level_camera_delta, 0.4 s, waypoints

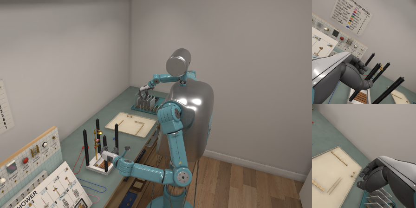R -60 881 1816, 0 100 0, -94 0 33, 14, tips 15 33 124, 21 62 125, 4 61 125. L -214 844 1052, -4 26 96, 100 0 4, 31, tips 15 -23 125, 21 -70 125, 4 -70 125. Base. Camera 1125, 3 46 89, 100 -6 0

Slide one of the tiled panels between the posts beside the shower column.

R500499499500500500501t500500500i500500500m500500500 L500500499500500500499t500500500i500500500m500500500 B503489500
